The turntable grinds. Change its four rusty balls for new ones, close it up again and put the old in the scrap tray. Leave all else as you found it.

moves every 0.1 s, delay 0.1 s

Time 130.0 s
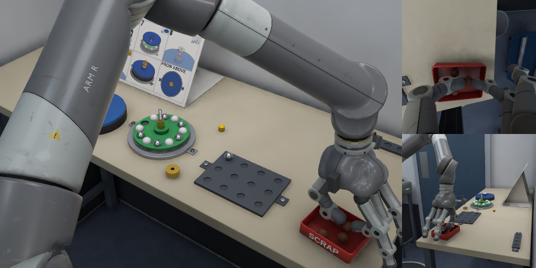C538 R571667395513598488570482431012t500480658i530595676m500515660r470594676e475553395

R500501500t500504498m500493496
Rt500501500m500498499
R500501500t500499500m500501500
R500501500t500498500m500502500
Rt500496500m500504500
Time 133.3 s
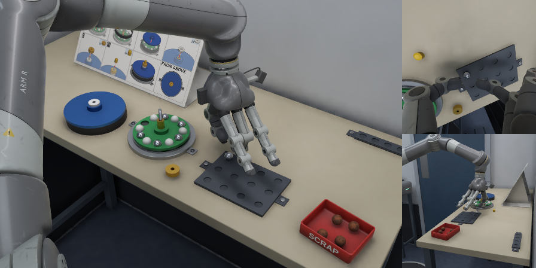C538 R518664450509598485549483414028t500473658i530623659m500524660r470623658e437565403

R500514499
R500512499
R500509499
R500507499
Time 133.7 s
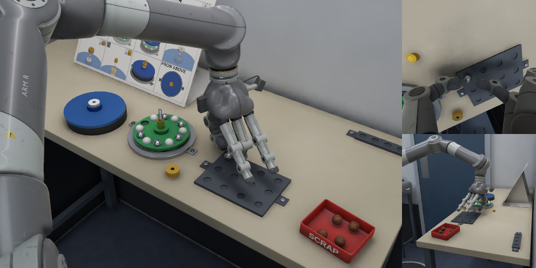C538 R518669450509598485549483414028t500473658i530623659m500524660r470623658e437568404

hold
R500501500
hold
hold
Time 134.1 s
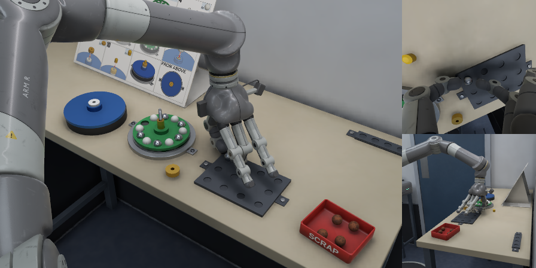C538 R518671449509598485549483414028t500473658i530623659m500524660r470623658e437569404

Rt500505500i500502498m500496500r500501499
Rm500495500
Rt500505500m500495500
Rt500504500m500495500r500502498
Rt500503500m500495500
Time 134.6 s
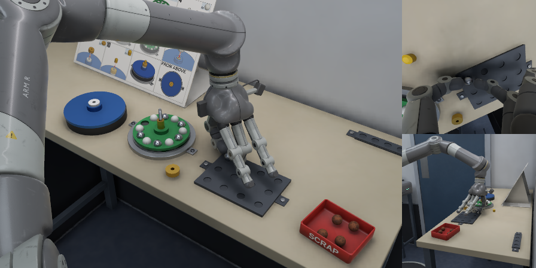C538 R518671449509598485549483414018t500478658i530622660m500519660r470623659e437569404

Rt500503500m500495500
Rt500504500m500495500
Rt500500499m500499499
Rt500502498i500501499m500495497r500500499
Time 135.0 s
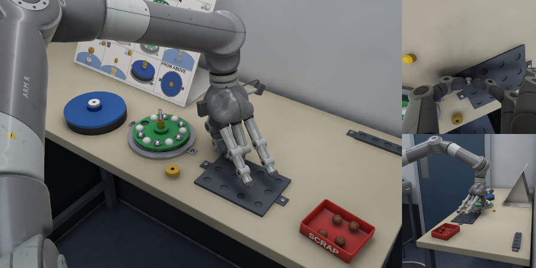C538 R518671449509598485549483414012t500480659i530622660m500516661r470622659e437569404

Rt500503497i500497503m500493496r500496503
Rt500505497i500494505m500492496r500494505
Ri500493506m500491496r500495504
Rt500506497i500492506r500496503
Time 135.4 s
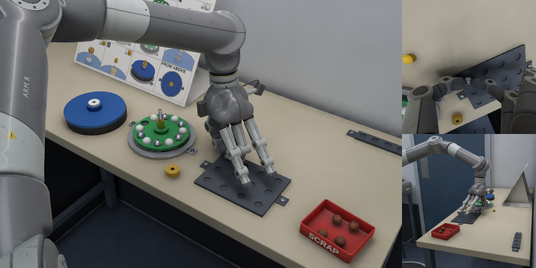C538 R518671449509598485549483414012t500480658i530618663m500515660r470614666e437569404

Ri500493505r500496503
Ri500496503r500497502
hold
R500496500
